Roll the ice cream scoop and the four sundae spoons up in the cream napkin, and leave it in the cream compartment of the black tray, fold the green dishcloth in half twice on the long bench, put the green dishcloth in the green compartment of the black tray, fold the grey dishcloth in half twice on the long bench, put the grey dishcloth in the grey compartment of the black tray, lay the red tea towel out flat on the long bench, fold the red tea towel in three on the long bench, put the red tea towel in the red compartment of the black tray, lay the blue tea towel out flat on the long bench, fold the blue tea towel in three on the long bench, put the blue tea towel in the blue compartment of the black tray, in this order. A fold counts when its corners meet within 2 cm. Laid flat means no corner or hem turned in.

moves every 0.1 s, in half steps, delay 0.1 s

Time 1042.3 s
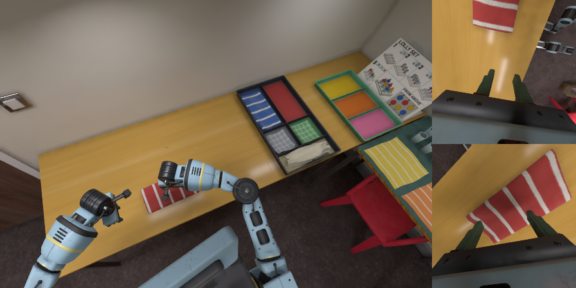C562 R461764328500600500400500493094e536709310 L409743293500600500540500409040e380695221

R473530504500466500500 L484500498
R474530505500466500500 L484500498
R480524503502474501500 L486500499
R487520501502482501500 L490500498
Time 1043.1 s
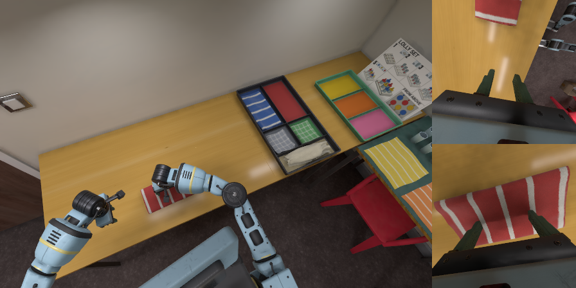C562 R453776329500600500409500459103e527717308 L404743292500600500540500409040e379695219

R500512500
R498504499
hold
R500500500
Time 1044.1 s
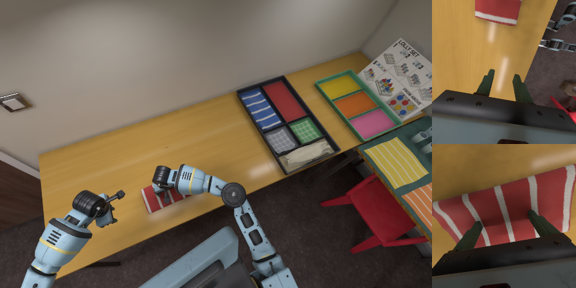C562 R453779329500600500409500459100e527719308 L404743292500600500540500409040e379695219

R500506500500504500500
R500506500500510500500
R500506500500518500500 L499500502
R501506498500524500500
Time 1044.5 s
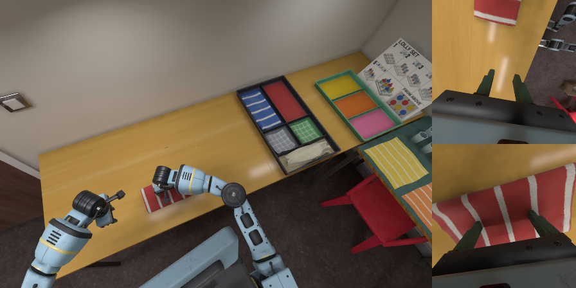C562 R453779329500600500407500463100e527719308 L404743292500600500540500409040e379695219

R503506499500530500500
R503506499500532500500
R501506498498530499500
R501504498498530499500 L500500500
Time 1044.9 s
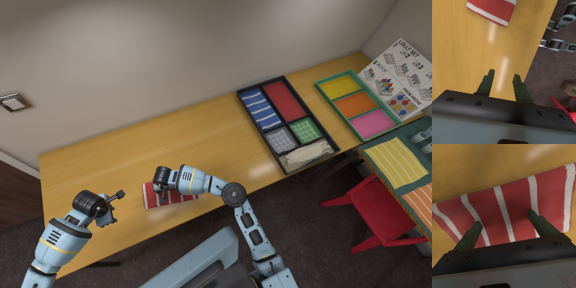C562 R453779329500600500401500484100e527719308 L404743292500600500540500409040e379695219

R501504498500532500500
R500506500500532500500
R501506498500530500500
R501504498500530500500
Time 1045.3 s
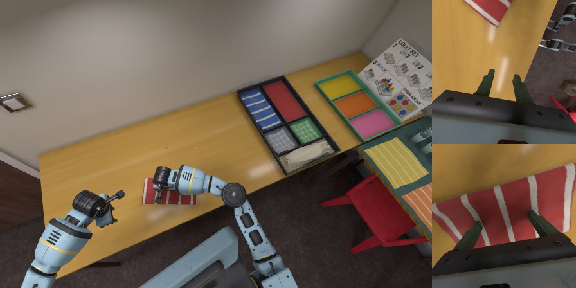C562 R453779329500600500400500507100e527719308 L404743292500600500540500409040e379695219

R501504498500532500500
R501506498500532500500
R501504498500530500500
R503504499500530500500
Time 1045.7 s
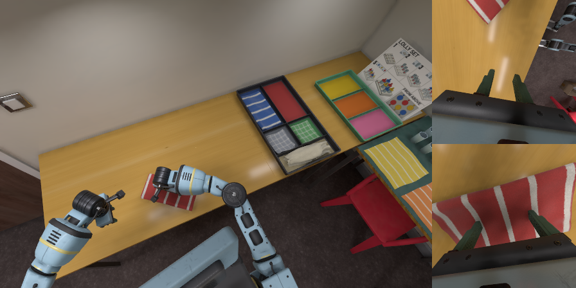C562 R453779329500600501404500529100e527718308 L404743292500600500540500409040e379695219

R503504499500532500500
R500504500500532500500
R500506500500530500500
R501504498500530500500
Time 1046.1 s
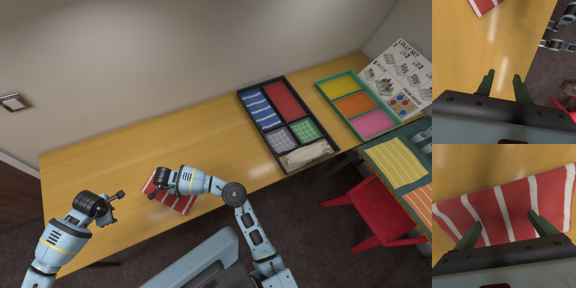C562 R453779328500600501413500549100e527718308 L404743292500600500540500409040e379695219

R501504498498532499500
R501504498499532502500
R501504498500530500500
R502506501500530500500
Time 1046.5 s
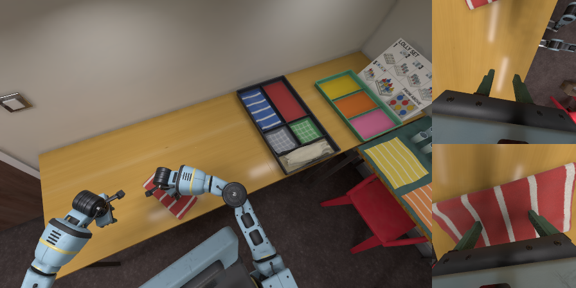C562 R453779328500600500426499568100e528718308 L404743292500600500540500409040e379695219

R501504498500532500500
R501504498500532500500
R501506498500524500500
R500504500500512500500
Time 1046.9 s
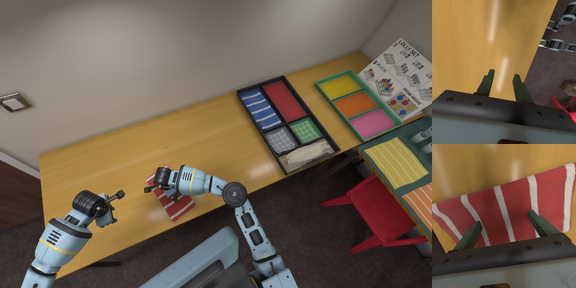C562 R454779328500600500443500582100e528717308 L404743292500600500540500409040e379695219

R500504500
hold
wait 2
R499506497500506500500
R499504497500518500500
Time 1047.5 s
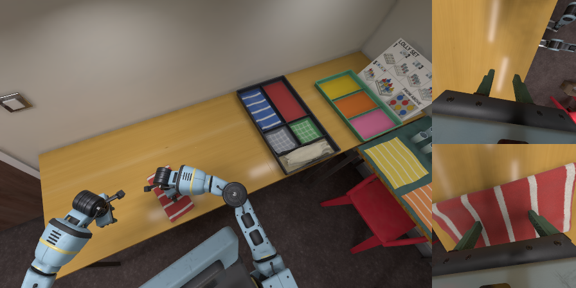C562 R454779328500600500445500584100e528717308 L404743292500600500540500409040e379695219

R501504498500528500500
R501506498500530500500
R501504498500530500500
R501504498500532500500
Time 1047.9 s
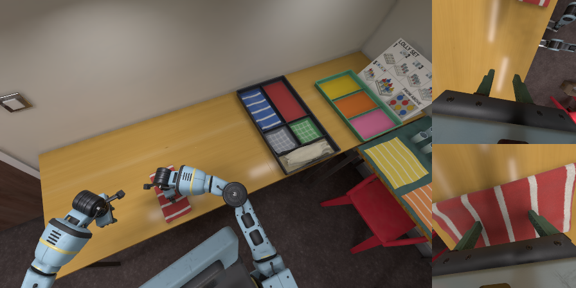C562 R454779328500600500460500592100e528717308 L404743292500600500540500409040e379695219

R501506498500532500500
R501504498500530500500
R501504498500530500500
R501506498500532500500
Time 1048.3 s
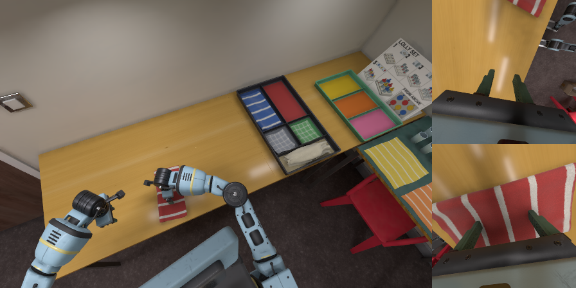C562 R454779327500600500482500598100e528717308 L404743292500600500540500409040e379695219

R501506498500532500500
R501504498500530500500
R501504498500530500500
R500506500500530500500
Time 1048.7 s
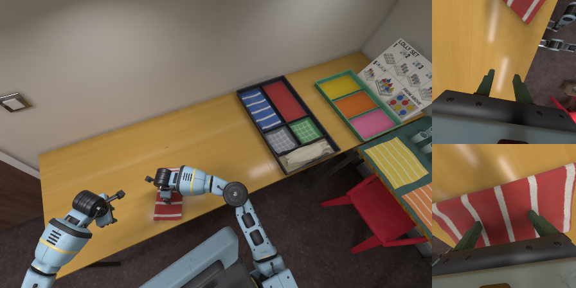C562 R454779327500600500504500600100e529716308 L404743292500600500540500409040e379695219

R501506498500532500500
R501504498501532498500
R501504498499530497500
R499506497500530500500
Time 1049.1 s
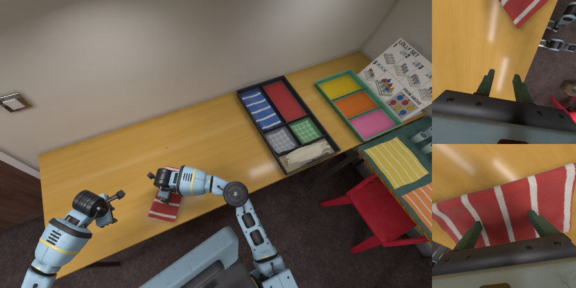C562 R454779327500600501527500596100e529716308 L404743292500600500540500409040e379695219

R499506497500530500500
R501504498500530500500
R501504498500532500500
R501506498500532500500
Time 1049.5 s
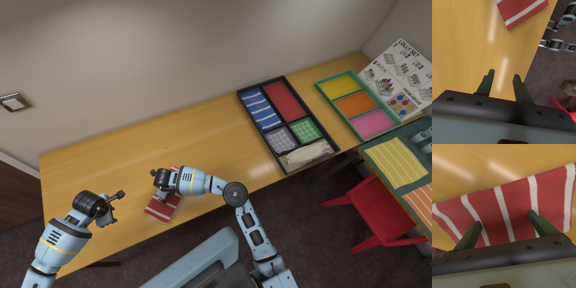C562 R454779326500600500547500588100e528716308 L404743292500600500540500409040e379695219

R501504498500530500500
R501504498500530500500
R500504500498532499500
R500504500498532499500
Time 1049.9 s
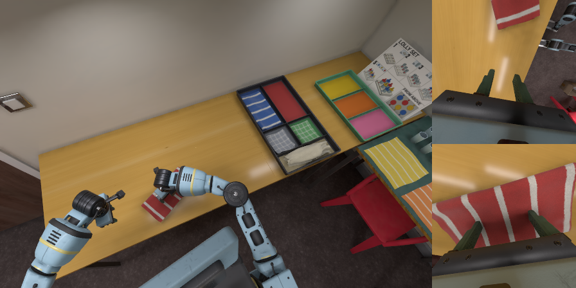C562 R454779326500600501566500575100e529715308 L404743292500600500540500409040e379695219

R501506498500530500500
R501504496500530500500
R501504498500532500500
R501506498500532500500
